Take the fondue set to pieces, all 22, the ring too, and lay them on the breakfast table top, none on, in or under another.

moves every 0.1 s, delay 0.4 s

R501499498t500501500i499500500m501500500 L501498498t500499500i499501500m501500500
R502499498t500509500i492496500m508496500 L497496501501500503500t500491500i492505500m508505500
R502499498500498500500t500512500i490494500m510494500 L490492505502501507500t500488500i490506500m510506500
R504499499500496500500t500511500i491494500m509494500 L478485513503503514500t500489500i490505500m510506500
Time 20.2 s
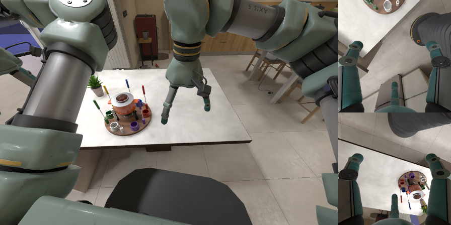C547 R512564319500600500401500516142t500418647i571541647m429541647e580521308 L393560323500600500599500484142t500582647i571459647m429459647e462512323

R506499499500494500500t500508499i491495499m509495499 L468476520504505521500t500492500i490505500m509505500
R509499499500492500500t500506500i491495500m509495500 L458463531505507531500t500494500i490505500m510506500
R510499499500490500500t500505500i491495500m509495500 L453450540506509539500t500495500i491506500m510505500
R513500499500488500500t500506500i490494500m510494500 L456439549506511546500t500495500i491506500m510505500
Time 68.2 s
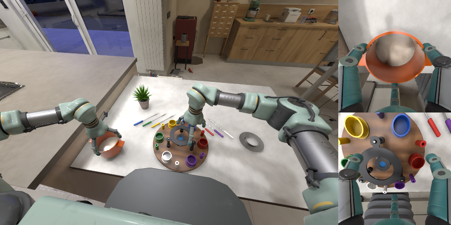C547 R527630341500600500577500436142t500418647i571541646m429541646e591566310 L416645332500600500593500536129t500573648i561465648m437464648e370562284

R500499499 Lt500506500i504498501m497498501
Li505497500m496498500
Lt500503499i504498498m497498499
Li502498498
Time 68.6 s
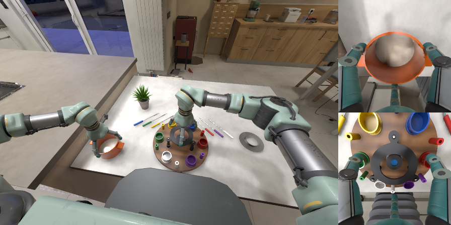C547 R520632341500600500578500437142t500418647i571541646m429541646e584568312 L415647332500600500593500536136t500576648i565463648m434462648e369563284

hold
L502498498
Li501500500
L502498498i501500500
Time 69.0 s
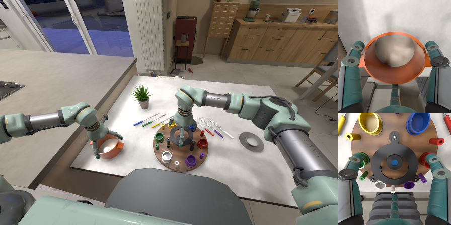C547 R520632341500600500578500437142t500418647i571541646m429541646e584568312 L415647332500600500593500536142t500581647i569460647m430460647e370563284

hold
hold
R501506499
R500513499
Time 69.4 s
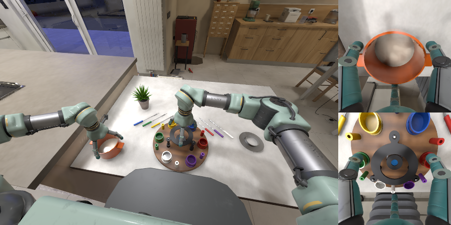C547 R520632341500600500578500437142t500418647i571541646m429541646e584568312 L416647332500600500593500536142t500582646i571459647m429459647e369563284

R500519498
R500519498
R501515498
R501510499t500504500i496498500m504497500
R501505499t500512500i489494500m511493500
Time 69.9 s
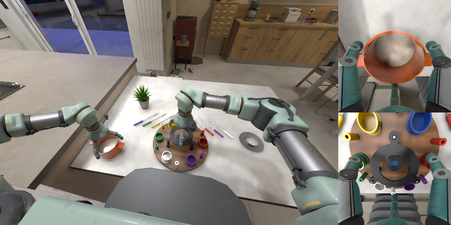C547 R520636341500600500578500437142t500418647i571541646m429541646e584570311 L416647332500600500593500536142t500582646i571459647m429459647e370563284

Rt500512500i489494500m511494500
Rt500510500i491495500m505497500
Rt500501501i497498502m504498502
Rt500504502i489493503m513493503
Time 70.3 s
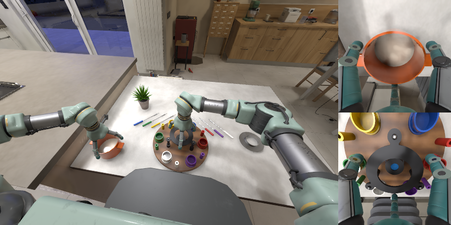C547 R520641341500600500578500437136t500423647i566538647m435538647e584573311 L416647332500600500593500536142t500582646i571459647m429459647e370563284

Rt500510503i481489503m521488503
Rt500513503i479488503m522488503
hold
R501496499i480490502m520489502 L501496499
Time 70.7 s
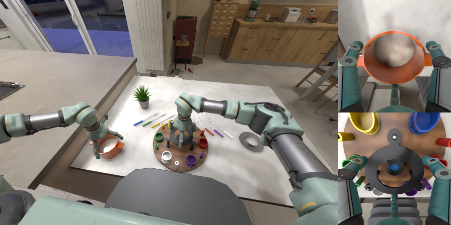C547 R520641341500600500578500437128t500427647i562536647m438536647e584574311 L416647332500600500593500536142t500582646i571459647m429459647e369563284

R501487499 L501488499
R502478498 L501479499
R507472496 L502471499
R517474491 L505470498500501500500
R534483484 L515473499500502500500
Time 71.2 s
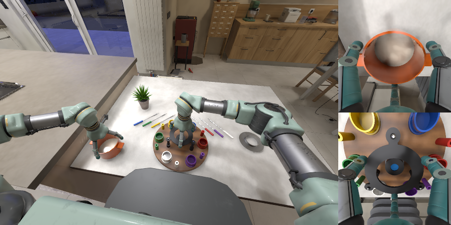C547 R520641341500600500578500437126t500427648i561535647m439535647e584573311 L416647332500600500593500536142t500582646i571459647m429459647e369563284

R548492479 L526479499500503500500t500494500i495503500m505503500
R557500475 L538484500500504500500t500487500i490506500m510506500
R560503474e553503470 L545486500500505500500t500488500i490506500m509505500
R560506473m519488502 L548489500500506500500t500491500i491505500m509505500
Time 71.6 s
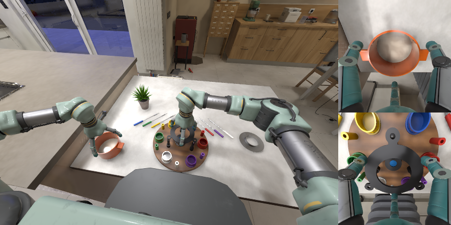C547 R522633340500600500578500437126t500427648i561534647m439535647e587568311 L416639331500600500593500536142t500582646i571459647m429459647e369561283

R560506473 L549490500500507500500t500494500i490505500m509505500
R559507473 L549492500500507500500t500496500i490505500m509505500
R559508473 L549493500500508500500t500495500i491505500m509505500e533502539
R559509473 L549494500500508500500t500494500i491506500m509505500
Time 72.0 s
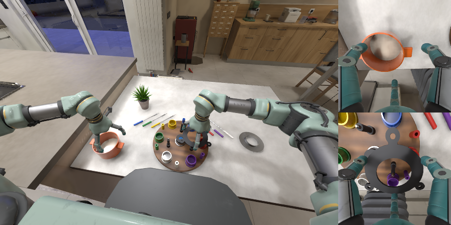C547 R542633331500600501578501437126t500427648i561534647m439535647e609568300 L429633332500600500595500531124t500569647i561465647m439465647e374561292

R559511473 L550495500500508500500t500493500i490506500m509505500
R559512473 L550495499500508500500t500492500i490506500m509505500
R559514474 L550496500500508500500t500492500i490506500m509505500
R558514474 L549497500500508500500t500492500i490506500m510506500
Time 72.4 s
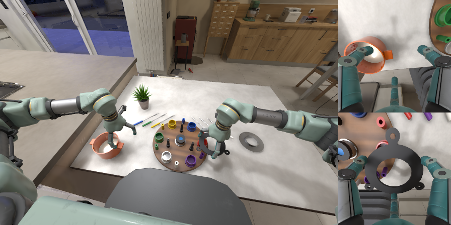C547 R563636322500600500578500437126t500427648i561534647m438534647e626568284 L446630332500600500597500522103t500563647i550471647m450471647e384562305

R557516474 L549498500500508500500t500492500i489506500m510506500
R556518475 L549499500500507500500t500490500i489506500m511506500
R554522476i481489502 L549499500500507499500t500488500i489506500m512507500
R550527477 L549500500500507499500t500488500i495503500m510506500
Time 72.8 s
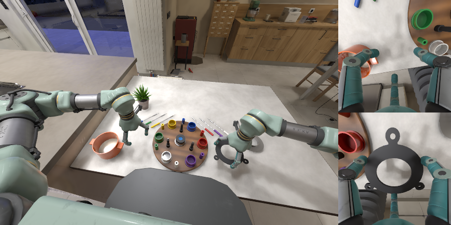C547 R581641314500600500578500437126t500427648i561534647m438534647e635568271 L461629333500600500599500514082t500554647i539477647m459476647e394563314

R543531479 L547501500500507499500t500487499i495503499m506504499
R530531485 L545503500500506500500t500487499m503502499
R516528492t500509502i488493502m513492502 L540506500501505500500t500496499i492504498m507504498
R505520497t500502501i497498501m503498501 L532508500t500501500i499500500m501500500
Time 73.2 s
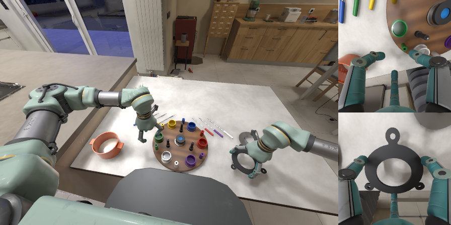C547 R603649305500600500578500437126t500427648i561534647m438534647e644567249 L481629333499600500600501504051t500540647i526485647m473485647e413564326

R500512499t500499500i501501500m499501500 L521509500501502499500t500498500i498502499m503502499
Rt500498500i502502500m498501500 L510505499500501499500t500487496i488507494m512507494
Rt500497500i503502500m497502500 Lt500497501i501500501m498499501
R498499498t500495500i505503500m495503500 L500499499t500497499i496502499m503502499
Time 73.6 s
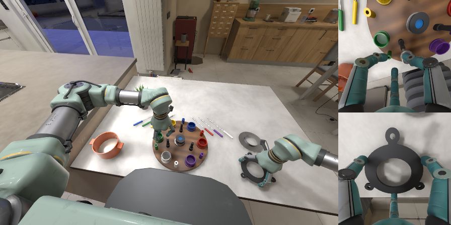C547 R613661300499600500578500437127t500427648i561534647m438534647e644570245 L497631334499600500600501496034t500529646i520488646m480489646e428566331

Rt500496499i505503500m495503500 Lt500504502i507496503m492495503
Rm497503500 Li505497502
Ri502502500
Lm498499501
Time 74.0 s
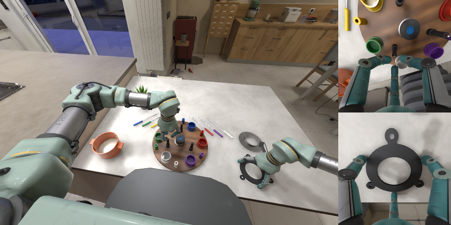C547 R614663300500600500578500437133t500423648i564536647m435536647e644570245 L501633334500600500600500495024t500523645i516491644m484491645e431567331

R498498500 L497499499
R497498500 L496499499
hold
hold
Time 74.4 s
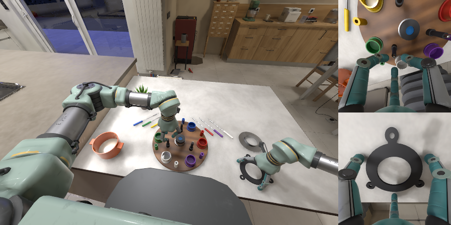C547 R614663300500600500578500437142t500420647i569539647m431539647e644570245 L501633334500600500600500495033t500525646i521488647m479488646e431567331

hold
L499508499t500496500i497502500m503502500
L499518500t500497499i495503498m505503498
L499526499t500498500i497502500m503502500
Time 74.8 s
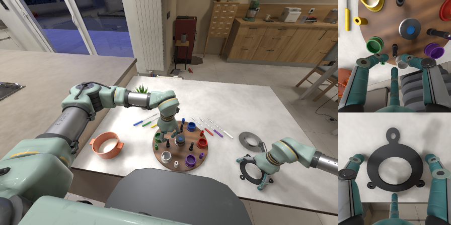C547 R613663300500600500578500437142t500420647i569540647m431539647e644571246 L501633334500600500600500495034t500525646i521488647m478487647e431567331

L499525499t500496500i496502500m504502500
L499519499t500497501m503502501
L499512499t500496500i496502500m504502500
Lt500496500i496502500m505503500
L499501499t500495500i496502500m505503500
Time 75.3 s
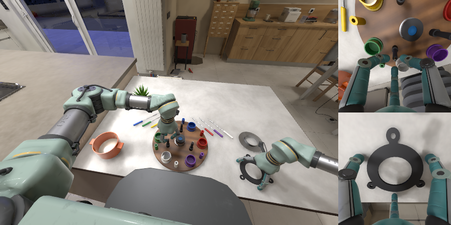C547 R613663300500600500578500437142t500420647i569540647m431539647e644571246 L500639334500600500600500495027t500522646i518490646m482490646e431572330

Lt500496500i496503500m505503500
Lt500495500i496503500m504502500
Lt500499500i499501500m502501499
R499497499 L499497499t500493497i491505495m510506494
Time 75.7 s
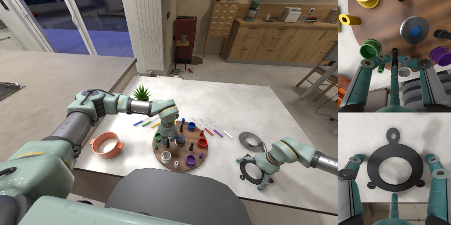C547 R613663300500600500578500437142t500420647i569540647m431539647e644571246 L501644334500600500600500495016t500517646i514492647m487492647e431574330

R499488499 L499489499t500488493i484509489m517510488
R497478500 L498478499t500484491i480511486m520512486
R489468503 L495469500t500487493i484509489m517510489
R480464506t500504500i497499500m503499500 L490467503t500490495i488507492m513508492
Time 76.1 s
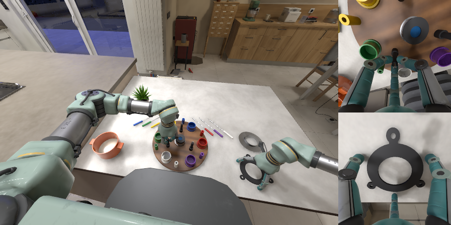C547 R613663300500600500578500437142t500420647i569540647m431539647e644571246 L501644334500600500600500495011t500514647i512493647m489493647e431574330

R467465510500499500500t500512500i491495500m510495500 L475474509t500489494i486508491m515509490
R459469514t500512500i491495500 L459483516t500487493i484509490m517510489
R452473516t500509499i492495499m509495499 L445492521t500485492i482511488m519511487
R450476517t500505499i492495499m508495499 L439496523e450495482
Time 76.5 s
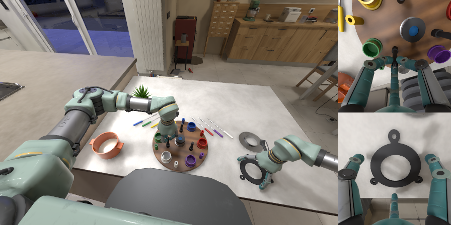C547 R611656301500600500578500437142t500420647i569540647m431539647e644567245 L500637334500600500600500495008t500513646i510494646m490494646e429568331

R449479517500499500500t500504500i491495500m509494500 L437499524
R450481517t500505500i490494500m510494500e479500547 L438500524i482510488
R450482517500499500500t500507500i490494500m510494500 L438502524
R450483517500499500500t500508500i490494500m510494500 L438503524
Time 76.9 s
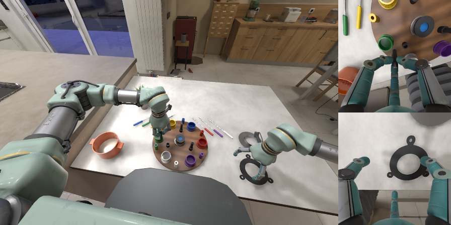C547 R598645306500600500578501438117t500434647i558534647m443533647e641567256 L486631340500600500600500495008t500513646i510494646m490494646e415564327

R449484517t500508500i490494500m510494500 L438506524
R448486517500499500500t500508500i490494500m510494500 L438507524
R448487517500499500500t500508500i490494500m510494500 L439510523
R448488517t500508500i489494500m511494500 L439512523
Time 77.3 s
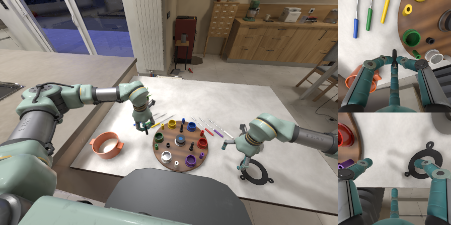C547 R583640311500600501579500438097t500439646i548528647m453527647e637567268 L467632348500600500600500495008t500513646i510494646m490494646e403563321

R448489518500499500500t500512500i489494500m511494500 L442517522
R448490518t500512500i489494500m511494500 L446521520
R449493517500499500500t500512500i495497500m505497500 L460525514
R452495516500499501500t500512500i495497500m504498500 L475526509t500489494i486508492m514509491
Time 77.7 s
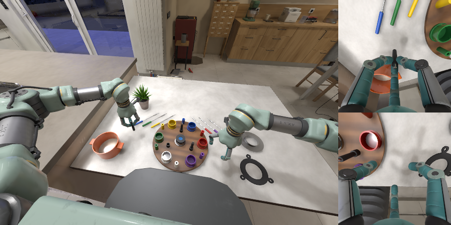C547 R562634319500600500580500440069t500451647i535520647m466519647e623567288 L443635357500600500600500495008t500513646i510494646m490494646e390562311

R461500513t500512500 L490521503t500496498i495503497m505503497
R472504509t500502499i493496498m507496498 L498514500t500501500i501500500m499500500
R486505504t500502500i499499500m501499500 Lt500502500i502499500m498499500
Rt500504499i496498498m504498498 Lt500503500i503498500m498498500
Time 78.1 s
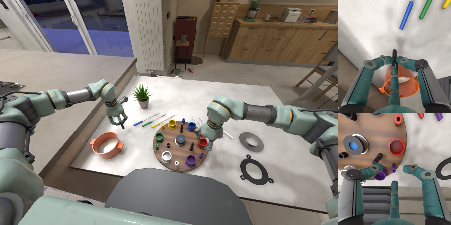C547 R544632325501600500580500440044t500465647i524514647m477514647e608567300 L425644364500600500600500495008t500513646i510494646m490494646e387565308

Rt500510497i491495496m508495496 Lt500504500i503498500m497498500
Rt500500501i501500500m499500500 Lt500509500i508495500m491495500
R500499499t500498501i504502502m496503502 L501499499i508496500
Rt500497502
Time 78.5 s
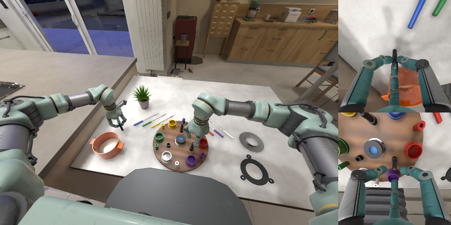C547 R535633328500600500581500441033t500472646i520511646m480511646e601569304 L424649365500600500600500495013t500515646i512493646m488493646e388567308

hold
Lm498499500
R502499498i501501500m499500500 L503498498
hold
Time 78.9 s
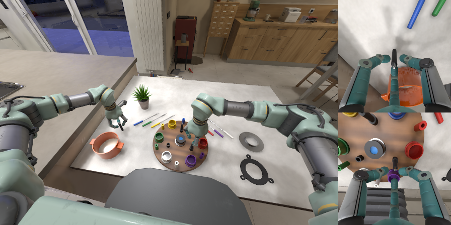C547 R534633329500600500581500441030t500475646i519511646m481511646e601569304 L424649365500600500600500495030t500524646i519489646m481489646e388567308

hold
hold
R501508499t500502500i498499500m501499500
R501518499t500503499i497498499m503498499
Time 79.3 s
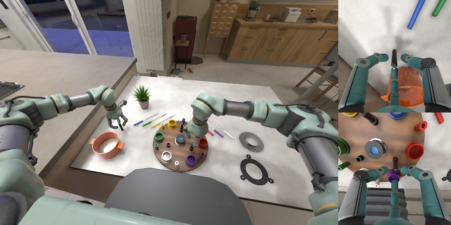C547 R535633328500600500581500441033t500475647i521512647m479513647e601569304 L424649365500600500600500495034t500525646i521488646m478487646e388567308

R501525498t500508497i490494496m510494496
R502525499t500505500i496498500m504498500
R501519499i498499501m502499501
R501512499t500501502i499500502m500500502
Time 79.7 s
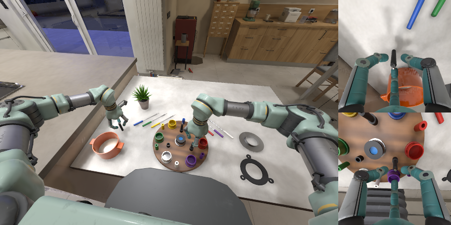C547 R535636328500600500581500441031t500477647i520512647m479512646e601570304 L424649365500600500600500495034t500525646i521488646m478487646e388567308

Rt500504501i497498501m503498501
Rt500505500i496498500m504498500
Rt500506500i495497500m504498500
Rt500505500i495497500m505497500
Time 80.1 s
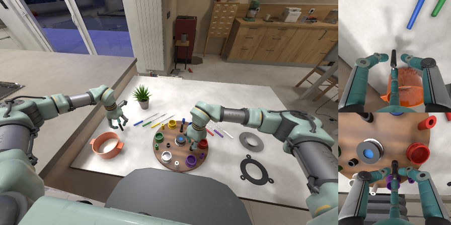C547 R535643328500600500581500441021t500482647i516509646m484509646e600575303 L424649365500600500600500495034t500525646i521488646m478487646e388567308

Rt500502500i498498500m503498500
Rt500506496i492495495m508495495
Rt500512492i484491489m515491489
Rt500514492i482490488m517490488
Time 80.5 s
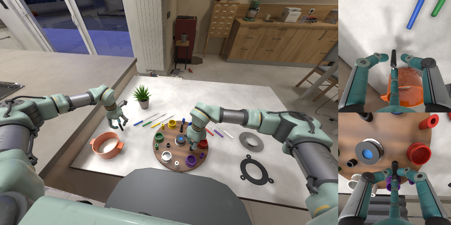C547 R535644328500600500581500441012t500487647i512507647m487507647e600575303 L424649365500600500600500495034t500525646i521488646m478487646e388567308

R501499498t500515492i482490488m518490488
Ri481490487
Rm518490488
Rt500512494i484492490m515491491
hold
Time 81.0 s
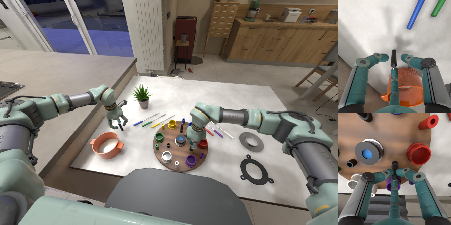C547 R535644328500600500581500441008t500488646i511506646m489506646e600575303 L424649365500600500600500495034t500525646i521488646m478487646e388567308

R501498499
R501494499m516492490 L501492499
R501486499 L501479499
R501476499 L504469499
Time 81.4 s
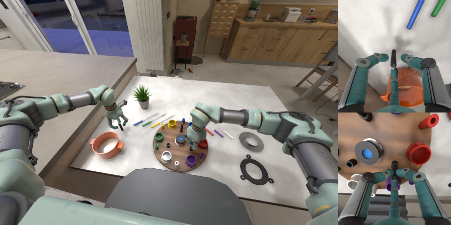C547 R535644328500600500581500441008t500488646i510506646m489506646e600576303 L424649365500600500600500495034t500525646i521488646m478487646e388567308

R502468499 L510465498
R510469499t500513493i483491489m517491489 L523470497
R524476502t500514492i481490488m518490488 L539475497
R540486503 L554481497
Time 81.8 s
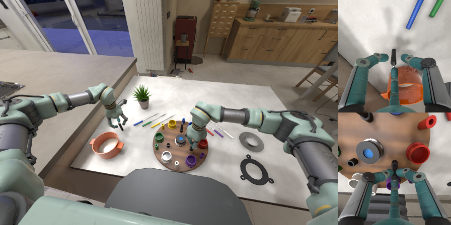C547 R535640328500600500581500441008t500489646i511506646m489506646e601573303 L425644365500600500600500495034t500525646i521488646m478487646e387564308

R551493505 L563484496
R557497505 L565487495
R559499506 L565489495
R558501506 L564492495
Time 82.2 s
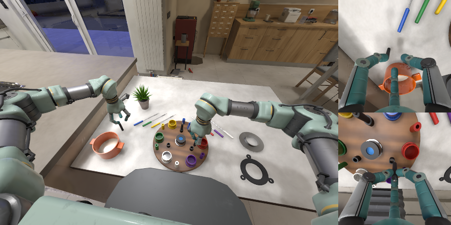C547 R542632329500600500581500441008t500489646i510506646m489506646e607567301 L436635364500600500600500495034t500525646i521488646m478487646e391561312

R558503506 L565492496
R557505506 L565494495
R558507505 L565494496
R557510506 L565496495
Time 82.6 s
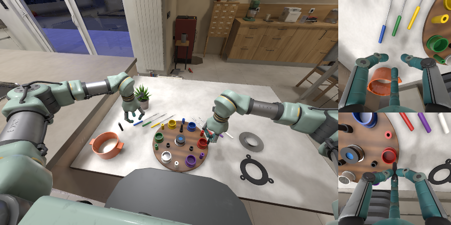C547 R561632332499600500581500441008t500489646i510506646m489506646e619564291 L458631363500600500600500495034t500525646i521488646m478487646e403560321

R557513505 L564496496
R553517505 L564497495
R548522505501500499500 L564498495
R536525503 L563500495
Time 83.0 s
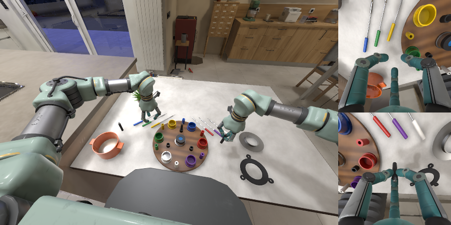C547 R582634334499600500581501441008t500489646i510506646m489506646e628563282 L481630362500600500600500495034t500525646i521488646m478487646e420561329

R521525502 L562503496
R509521500t500507497i490495495m510495495 L555506496
R501514500t500500499i499500500m501500500 L544509496
R499507499t500498500i501501500m499501500 L528508497
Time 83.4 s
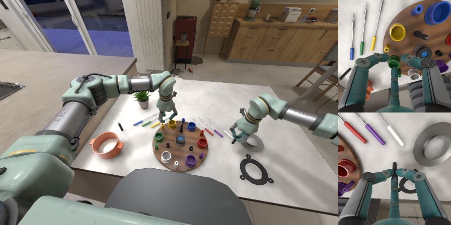C547 R599642336500600500581500441008t500489646i510506646m489506646e632565276 L504629361500600500600500495034t500525646i521488646m478487646e440561333

Rt500498500i502501500m498501500 L513505498
Rt500497500i503502499m497502499
Rt500492500i507504500m493504500
Rt500490500i509505500m492505500
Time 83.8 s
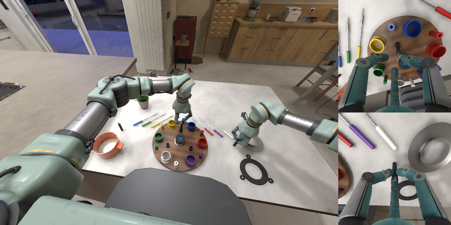C547 R601649337500600500581500441011t500487646i512507647m488507647e631569275 L521633360499600500600501495034t500525646i521488646m478487646e456563333

Ri507504500
hold
hold
R497498499 L497498499
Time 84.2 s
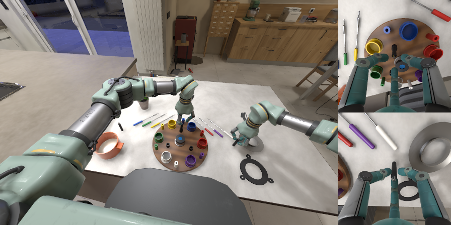C547 R601649336500600501581500441025t500479646i518510646m482510646e631569275 L522633360500600500600500495034t500525646i521488646m478487646e458564333

hold
L497498499
hold
hold
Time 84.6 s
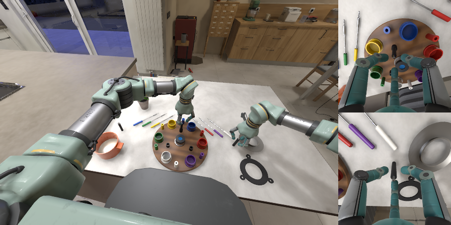C547 R601649336500600501581500441033t500476646i521512646m479513646e631569275 L522633360500600500600500495034t500525646i521488646m478487646e457564333

L499508499e504512498
L498517498t500496499i495502498m505503498e503517497
L498526498t500497500i498501500m502502500
L498524499t500496501i497501501m503502501
L499519499t500497501i499501501m502501501
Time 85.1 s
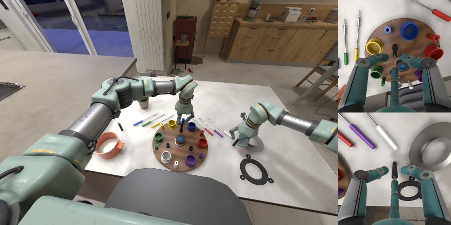C547 R601649336500600501581500441033t500476646i522512646m479513646e631569275 L522633360500600500600500495034t500525646i521488646m478487646e457564333

L499511499t500496500i497502500m504502500
L499504499t500495500i496502500m505502500
Lt500495500i496502500m504502500
Lt500495500i496502500m504502500
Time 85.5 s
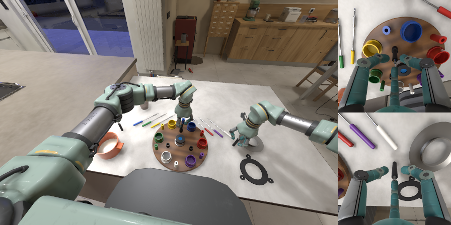C547 R601649336500600501581500441033t500476646i522512646m479513646e631569275 L522642360500600500600500495027t500521647i519489646m481489647e458571332

Lt500495500i496502500m504503500
Lt500496500i496502500m504503500
Lt500500499i496502500m502501500
L498499499t500497499i498501499m503502498
